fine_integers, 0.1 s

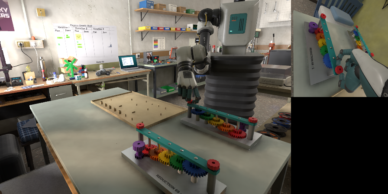R 569 -185 908, 1 -1 -100, 94 35 0, 4, tips 6 33 107, 29 60 108, 6 44 71, -10 41 63, -21 40 57. Base. Camera 1293 -84 1160, -88 -37 -30, -38 92 -3
56905,-18461,90757,17900,25692,-33,376,559,3345,10675,2887,6012,10809,633,4430,7133,-1018,4061,6330,-2135,3999,5681,0,0,0

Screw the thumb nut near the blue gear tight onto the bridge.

56903,-18456,90740,17902,25692,-32,0,1163,3691,10521,2501,5609,10588,633,4431,7144,-1020,4060,6305,-2098,4003,5639,-1,-3,-1
